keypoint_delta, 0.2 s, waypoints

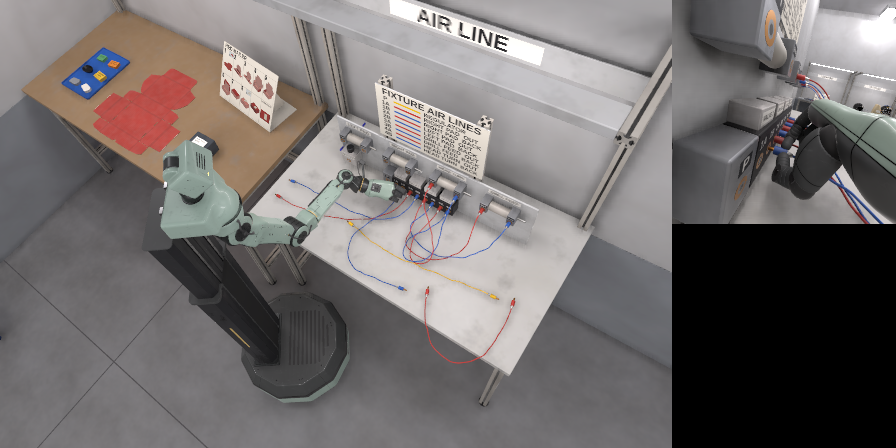R 4 1876 1220, 61 78 12, 70 -47 -53, 0, tips 23 42 128, 25 67 131, 8 54 76, -13 51 68. Base. Camera 1925, -13 86 50, 99 15 0

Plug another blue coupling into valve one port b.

R500500500500501500500501500t502511495i502490494m500500500r500500500 B500500500
